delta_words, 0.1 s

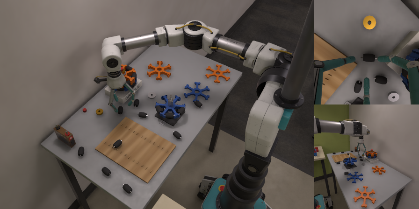R -175 1067 918, 3 100 0, 44 -2 90, 64, tips 0 -39 200, 33 19 199, -33 19 200. Base. Camera 1931, 0 76 65, 100 0 0

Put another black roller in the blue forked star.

R left 14 down 7 away 6 cw 5 tipleft 2 open 1t500500500i500500500m500500500
